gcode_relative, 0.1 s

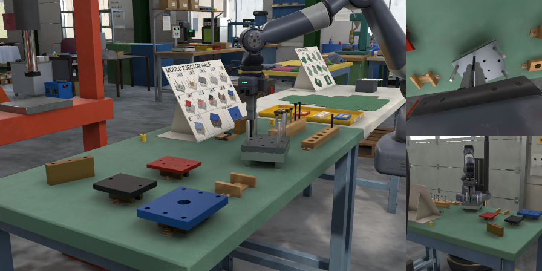R 500 320 991, 0 0 -100, 7 -100 0, 7. Base. Camera -66 1542 1252, 50 -83 -23, -86 -51 -1

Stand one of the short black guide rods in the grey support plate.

G91 G1 X-0.2 Y-0.7 Z0.0 A0.0 B0.0 C0.0 S0.1
